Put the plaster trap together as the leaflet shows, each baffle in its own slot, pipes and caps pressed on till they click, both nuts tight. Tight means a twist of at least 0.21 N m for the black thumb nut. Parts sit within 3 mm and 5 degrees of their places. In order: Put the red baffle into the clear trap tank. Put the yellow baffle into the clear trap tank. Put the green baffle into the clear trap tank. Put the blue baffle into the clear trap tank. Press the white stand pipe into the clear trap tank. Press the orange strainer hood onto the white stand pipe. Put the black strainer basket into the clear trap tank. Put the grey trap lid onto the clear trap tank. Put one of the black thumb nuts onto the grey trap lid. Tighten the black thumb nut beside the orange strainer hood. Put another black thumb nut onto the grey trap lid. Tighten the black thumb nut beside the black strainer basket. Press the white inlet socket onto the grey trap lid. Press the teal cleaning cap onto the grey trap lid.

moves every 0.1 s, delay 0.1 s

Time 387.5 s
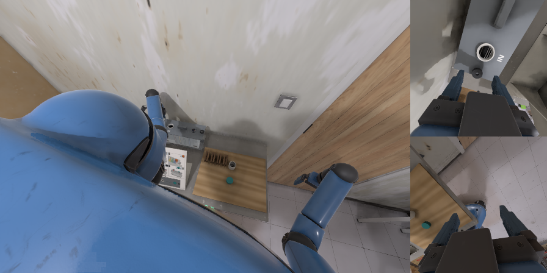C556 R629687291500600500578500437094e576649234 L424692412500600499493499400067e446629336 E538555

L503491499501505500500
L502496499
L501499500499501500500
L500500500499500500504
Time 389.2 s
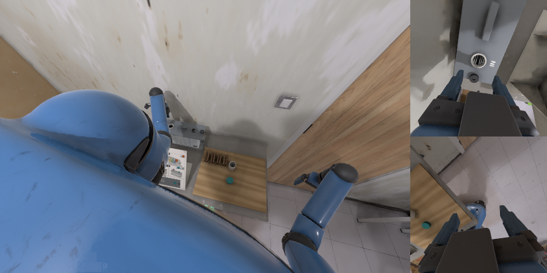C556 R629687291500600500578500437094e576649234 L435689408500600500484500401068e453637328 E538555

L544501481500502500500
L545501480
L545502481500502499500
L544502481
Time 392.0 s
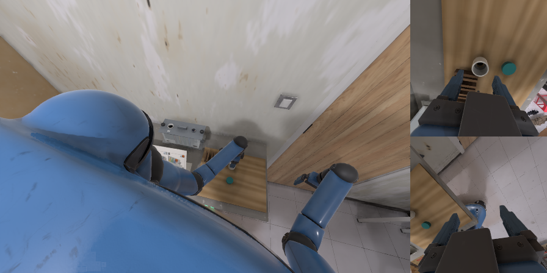C556 R629687291500600500578500437094e576649234 L546714342499600500476500403068e485654290 E538555

L501510499
L501508500
L500505500
L500502500
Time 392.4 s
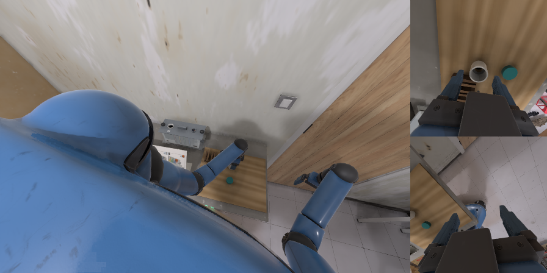C556 R629687291500600500578500437094e576649234 L547719341499600500476500403068e486654290 E538555

hold
hold
L499501500
L499501500500500500503
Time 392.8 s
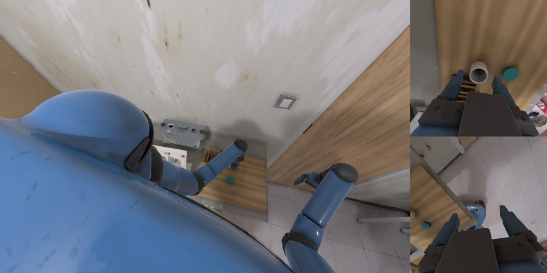C556 R629687291500600500578500437094e576649234 L547720341500600500476500403068e486654290 E538555

L500503499
L500507499500500500496
L500510500
L500511500500500500490
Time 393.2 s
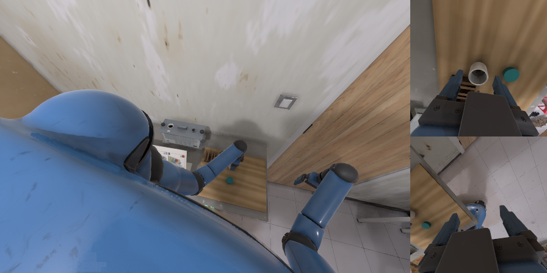C556 R629687291500600500578500437094e576649234 L547722341499600500476500403071e486654290 E538555

L500511500
L500511500
L499510500
L499508500
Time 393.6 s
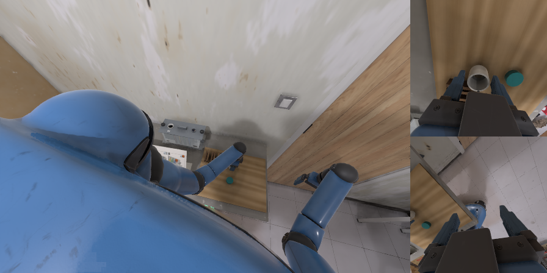C556 R629687291500600500578500437094e576649234 L547728341499600500476500403061e487653291 E538555

L500504499
L500502499500500500503
hold
hold
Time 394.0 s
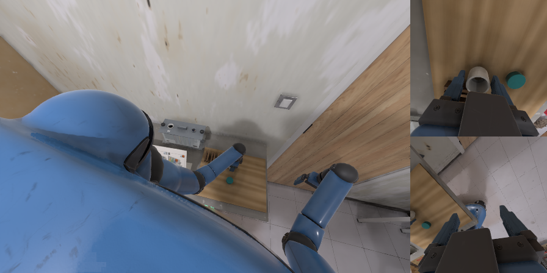C556 R629687291500600500578500437094e576649234 L547729341499600500476500403061e487653291 E538555

L500499500500500500460
L500499500500500500460
L500500500500500499460
L500500500500500500460
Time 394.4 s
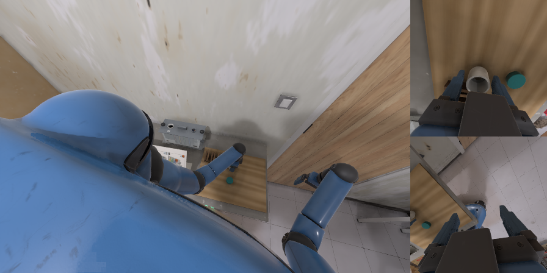C556 R629687291500600500578500437094e576649234 L547729341500600500476500403063e487653291 E538555

L500500500500500500460
L500499500500500500460
L500499500500500500490
L500500500500500500490
L500500500500500500490
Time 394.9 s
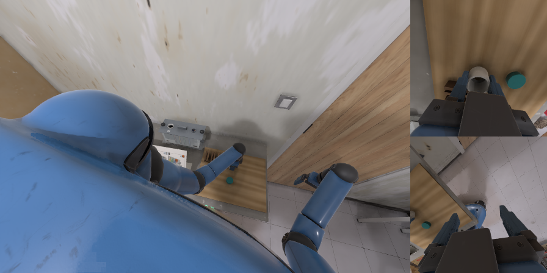C556 R629687291500600500578500437094e576649234 L547729341500600500476500403046e487653291 E538555

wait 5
L500498499
L500494499
L499490500
L499485500
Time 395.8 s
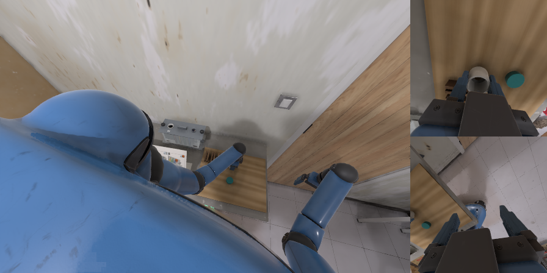C556 R629687291500600500578500437094e576649234 L547728341500600500476500403046e487653290 E538555

L498480501
L495477504
L490476508
L484476513
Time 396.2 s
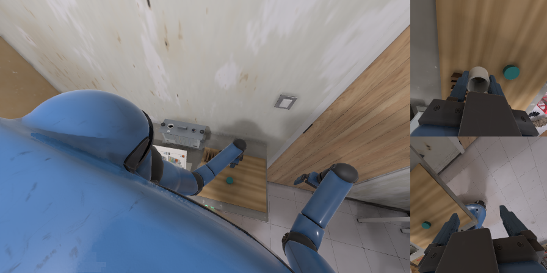C556 R629687291500600500578500437094e576649234 L546718342500600500476500403046e485654290 E538555

L479477518
L474479522
L471479524
L471479524
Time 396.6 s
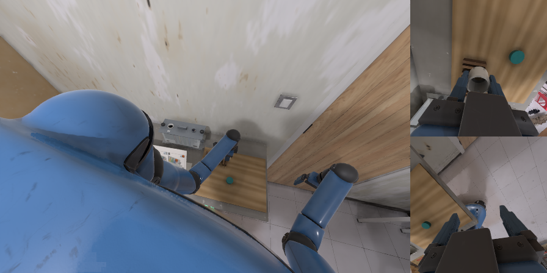C556 R629687291500600500578500437094e576649234 L536708351500600500476500403046e482654291 E538555

L472479524
L472478525
L472477525
L471479524
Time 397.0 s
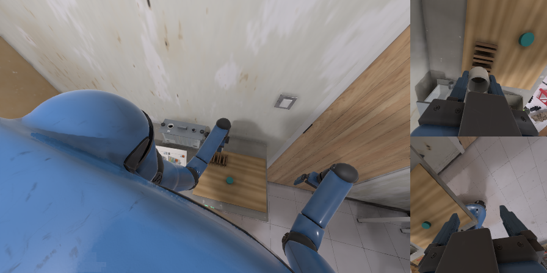C556 R629687291500600500578500437094e576649234 L523699362500600500476500403046e480654295 E538555

L469481524
L468484523
L467487522
L464491520
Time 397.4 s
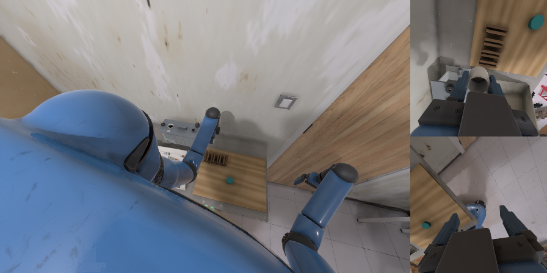C556 R629687291500600500578500437094e576649234 L509691373500600500476500403046e478652301 E538555

L463493519
L462495519
L461496519
L461495519
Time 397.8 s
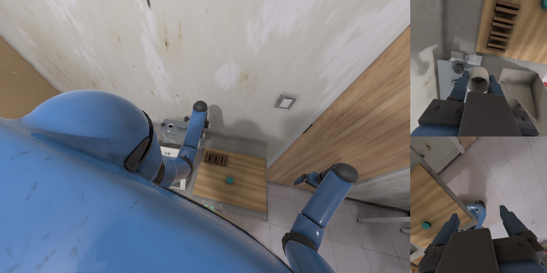C556 R629687291500600500578500437094e576649234 L492688382500600500476500403046e474651306 E538555

L462495519
L462496519
L462495519
L463495518
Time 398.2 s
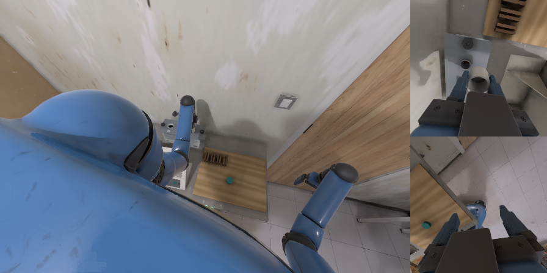C556 R629687291500600500578500437094e576649234 L473686392500600500476500403046e468647314 E538555

L465496517
L468498516
L470499514
L471499513
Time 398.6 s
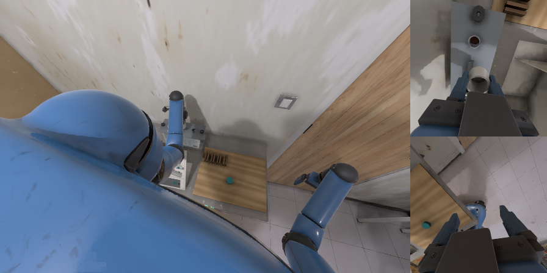C556 R629687291500600500578500437094e576649234 L458685399500600500476500403046e462644321 E538555

L472499513
L472500513
L473500513
L474500512
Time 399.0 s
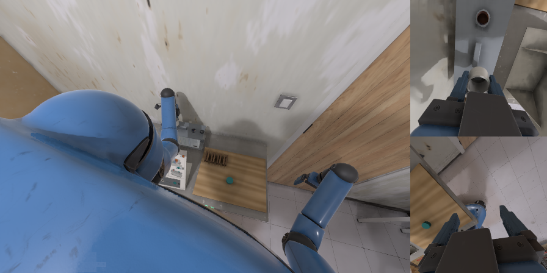C556 R629687291500600500578500437094e576649234 L446685405500600500476500403046e457639327 E538555

L476501511
L481503509
L487505507
L493507504
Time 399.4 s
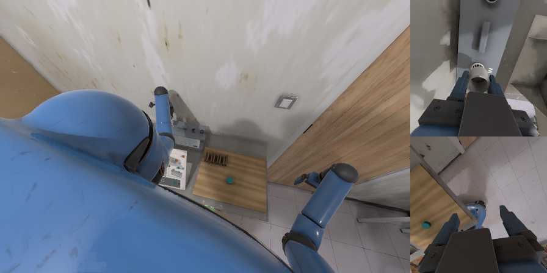C556 R629687291500600500578500437094e576649234 L438687409500600500476500403046e453635331 E538555

L497508501
L499509500
L500509499
L500506499
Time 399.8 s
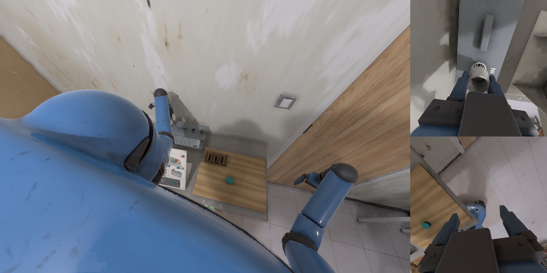C556 R629687291500600500578500437094e576649234 L437691410500600500476500403046e453635331 E538555

L500504499
L500502500
L500501500
hold
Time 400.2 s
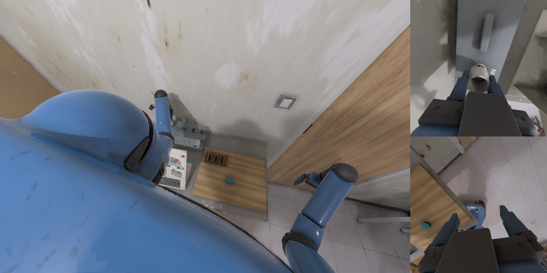C556 R629687291500600500578500437094e576649234 L437693410500600500476500403046e453635331 E538555

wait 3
L500500500
L500502500
L500503499
L500504499
L500505500
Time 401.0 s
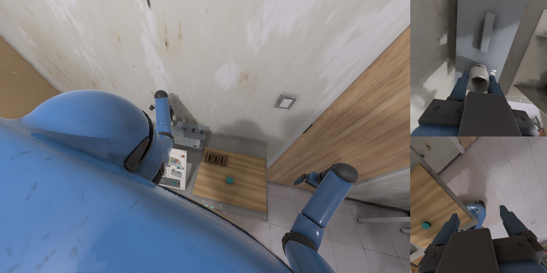C556 R629687291500600500578500437094e576649234 L437693410500600500476500403046e453635331 E538555

L500504500
L500504500
L500504499
L500503500
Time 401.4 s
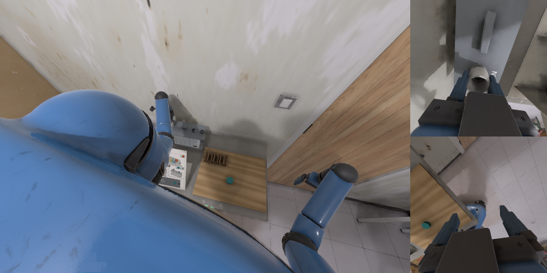C556 R629687291500600500578500437094e576649234 L437696410500600500476500403046e453635331 E538555

L500503500
L500503500
L500503499
L500503500
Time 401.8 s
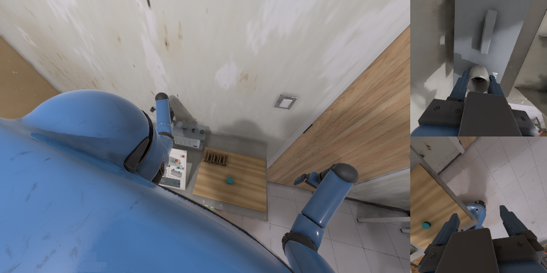C556 R629687291500600500578500437094e576649234 L437697410500600500476500403046e453635331 E538555

L500504500
L500503500
L500504500
L500504500
